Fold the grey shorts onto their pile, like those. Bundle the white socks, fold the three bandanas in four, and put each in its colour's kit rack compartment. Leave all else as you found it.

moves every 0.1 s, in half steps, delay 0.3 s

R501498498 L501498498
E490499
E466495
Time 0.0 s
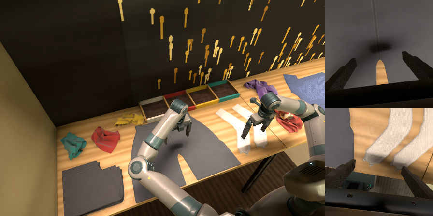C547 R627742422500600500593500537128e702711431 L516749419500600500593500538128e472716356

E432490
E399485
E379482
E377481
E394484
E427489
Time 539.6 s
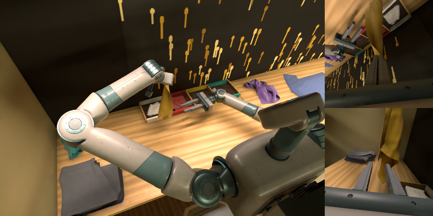C547 R526727459408503460460500592034e659731437 L500669451521574564405500531002e431625344

hold
L503498499
L504500500
hold
hold
hold
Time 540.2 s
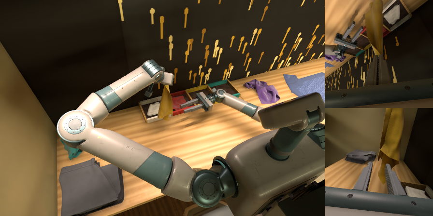C547 R526727458408503460460500592034e658731438 L500669451521574564405500532002e431625344

hold
hold
hold
hold
hold
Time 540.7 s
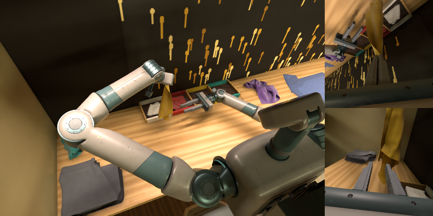C547 R526727459408503460460500592034e658731438 L501669452521574564405500532002e431625344

hold
hold
hold
hold
hold
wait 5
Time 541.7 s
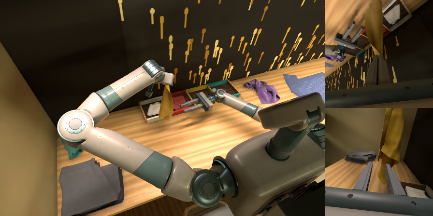C547 R526727459408503460460500592034e658731438 L501669452521574564405500532002e431625344

hold
hold
hold
hold
hold
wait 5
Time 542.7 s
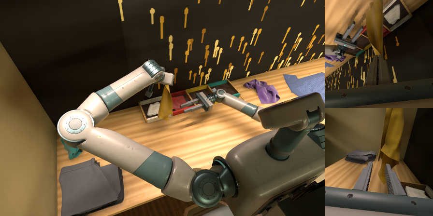C547 R526727459408503460460500592034e658731438 L501669452521574564405500532002e431625344

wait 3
R501498498
R495498496499502502500
R488500491499502504500
R475500486497504507500
R465500480496506509500
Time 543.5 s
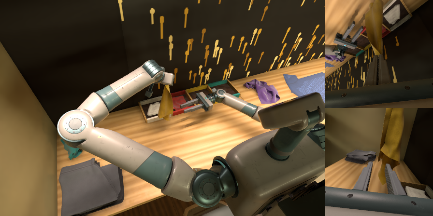C547 R526727459408503460460500592034e658731438 L501669452521574564405500532002e431625344

R456500476496508511500e469528481
R450500474496508509500
R446500474497506507500
R446500474
R449500477
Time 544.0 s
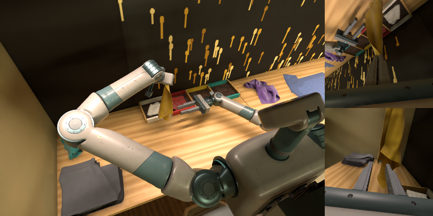C547 R520727456407497463463500593034e655735435 L501669452521574564405500532002e431625344

R452498479500500500495
R461496484
R471494486
R484496491
R491496494
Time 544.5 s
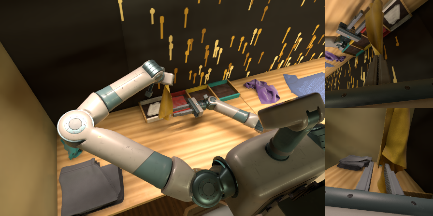C547 R509728451406495465465500594029e647738433 L501669452521574564405500532002e431625344

hold
hold
hold
hold
hold
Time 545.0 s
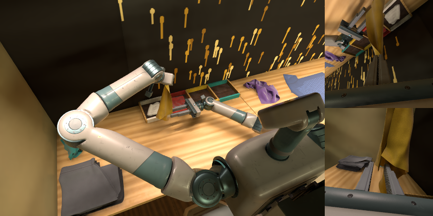C547 R506727450406495465465500594029e644738433 L501669452521574564405500532002e431625344

hold
hold
R504498500
hold
hold
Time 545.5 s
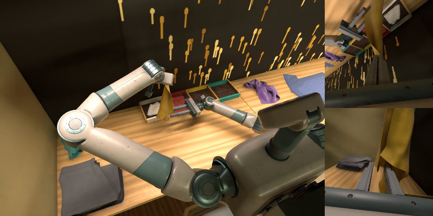C547 R506727450406495465465500594029e644738433 L501669452521574564405500532002e431625344

hold
hold
hold
hold
hold
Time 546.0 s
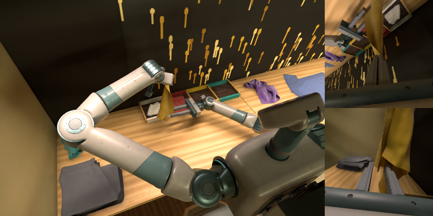C547 R506727450406495465465500594029e644738433 L501669452521574564405500532002e431625344

R503496499
hold
hold
hold
hold
hold
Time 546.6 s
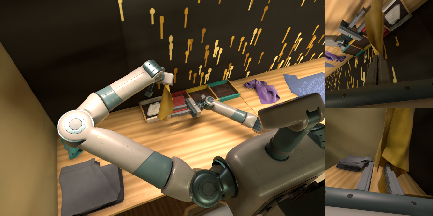C547 R506727450406495465465500594029e644738433 L501669452521574564405500532002e431625344

hold
hold
hold
hold
hold
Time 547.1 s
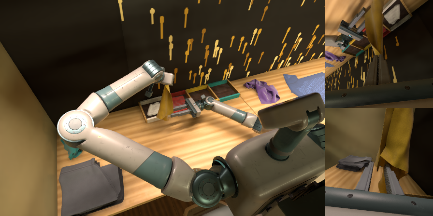C547 R506727450406495465465500594029e644738433 L501669452521574564405500532002e431625344

hold
hold
R503498497500500500471
hold
hold
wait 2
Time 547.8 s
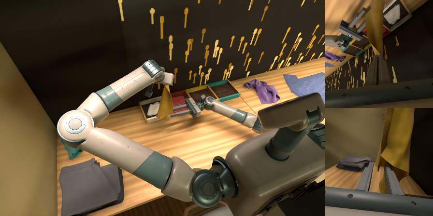C547 R506727450406495465465500594022e644738433 L501669452521574564405500532002e431625344

hold
hold
hold
hold
hold
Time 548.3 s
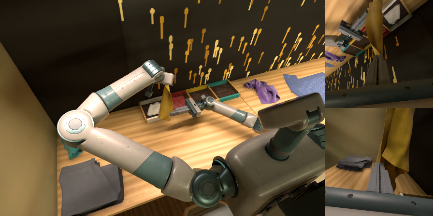C547 R506727450406495465465500594002e644738433 L501669452521574564405500532002e431625344

hold
hold
hold
R507498499501500498500 L503498497497496501500
R515496500502500494500 L504500495496488500500
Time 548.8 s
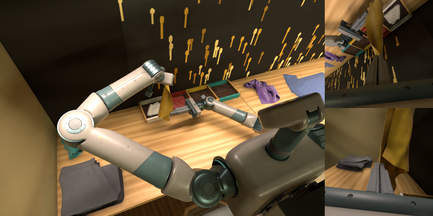C547 R506727450406495465465500594002e644738433 L501669452521574564405500532002e431625344

R526496500504502489500 L507500492491480501500e519470518
R536494501506500485500e544462530 L511502489487472501500
R543492500507500481500e552452538 L512502486483464500500
R547490501508500480500e555442541 L513504484480458501500
R549488500509500478500 L511508483478456500500
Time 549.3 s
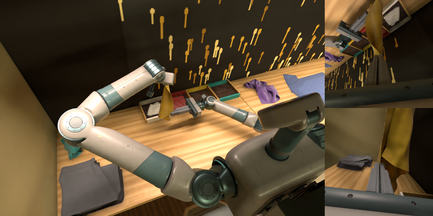C547 R508727450406497465465500594002e647737435 L501669451518575563404501527002e432624345

R548488498509500478500 L511510483478456500500
R548490498508500475500 L511510483478454500500
R548492498508500475500 L511510483478454500500
R548490498508500475500 L511510483478454500500
R550490498510498476500 L511510483478456500500
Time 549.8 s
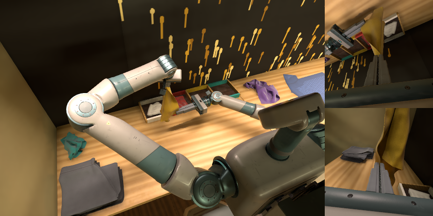C547 R516726451407512466466500594002e658726442 L503671449503583556400503501002e440614352

R549490496510498476500 L512512481479456498500
R548490498510500476500 L512512481480456496500e548472543
R545490494510500476500 L512512481481454493500
R543486495509500478500 L511512483482454491500
R541486495509500478500 L511512483484454487500
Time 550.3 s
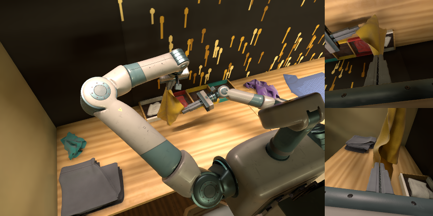C547 R526724451410529467466500594002e667713448 L505673446488590541405501470002e449606361

R540486497508500475500e520436521 L509512482484454485500
R539488494508500475500e516438519 L509512482486454486500
R538486496508500475500e512436520 L507512481486454486500
R539486494508498475500e509446516 L507512481486456486500
R538486496510500476500e505448515 L509514482484456485500
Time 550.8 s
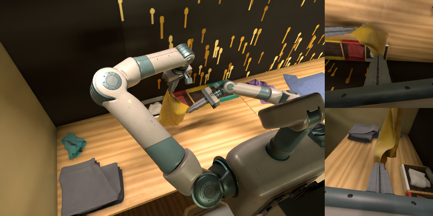C547 R534722450416544470466500594002e673702452 L507676443484595526419502442002e456603367

R538484496510500476500e506450513 L509516484484456485500
R536484495510500476500 L509516484484454485500
R539482494510500476500 L509518484487456484500
R540482492509500473500 L509518482488456482500e495512507
R540482492509500471500 L510518480491456479500
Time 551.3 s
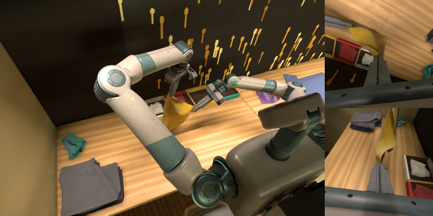C547 R542720450424559473467501594002e676690455 L509679440488599511440502420002e458604371

R540482492510500470500 L513518479493456475500
R539480494512500470500 L511518478495458474500
R540480492512500470500 L511520478496458473500
R540478492512500470500 L511520478496458473500
R542478493510500470500 L511522478496458473500e461528474
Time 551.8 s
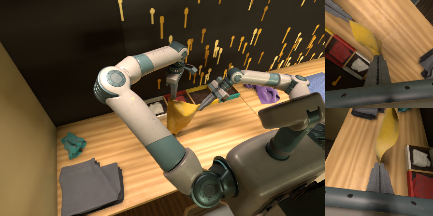C547 R550716449437575477467501594002e676678457 L511683437501600501470501405002e455607370

R544476492511500468500 L511522477496458473500e462526470
R545476490511500468500 L512524475496460473500
R546474488512500464500 L515526474499462470500
R546470488514500460500 L516528472503466467500
R545466485515500457500 L516534470506468464500
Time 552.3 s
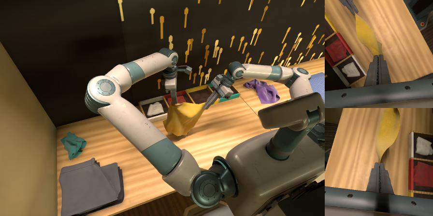C547 R557713448452586483467500594002e673669459 L513687433517599501495502400002e449611366

R545462484516500455500 L517536468507470460500
R543458483518500455500 L517536468509474462500
R542458487516500459500e438422505 L516534470508476464500
R535464488514500465500 L515528474507482471500
R528470490509500473500 L513522479505486476500
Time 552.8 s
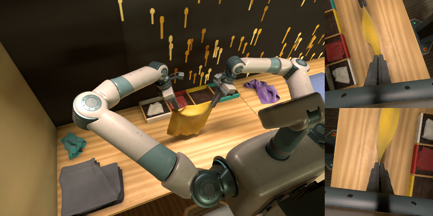C547 R566708446476597491467500594002e665657462 L516693428538592508519501402002e438620356

R518482492505500483500 L510512487503490486500
Le495508491
R507496499 L505500498
hold
hold
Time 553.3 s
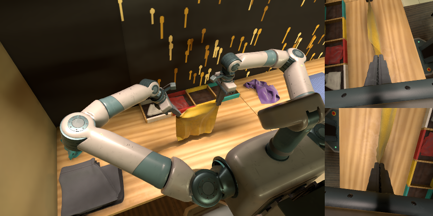C547 R572701444498600500467500594002e656645462 L518699424553583518532500405002e430631345

hold
hold
hold
hold
hold
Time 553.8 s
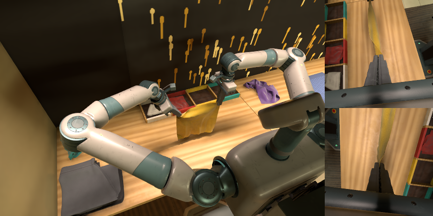C547 R573701444500600500467500594002e655644462 L518699424554582519533500406002e430630345

hold
hold
hold
hold
hold
